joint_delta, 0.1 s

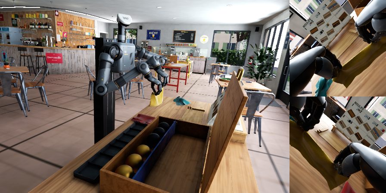R joints -4 23 -26 140 7 -89 29, 439 -142 163, 0 7 -100, 99 16 1, 0, tips 18 46 120, 25 59 125, 6 57 124, -13 52 121. L joints 60 50 -76 138 31 -90 86, 440 13 197, 0 7 -100, -98 19 2, 0, tips 16 -50 119, 24 -55 124, 6 -54 123, -13 -50 121. Torso joints 681. Base. Camera 848 -1445 495, -34 90 -26, 93 37 6

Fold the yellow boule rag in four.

Rt504525486i498478490m500489494r500500500 Lt505479488i498519491m500509496r500500500 B500500500
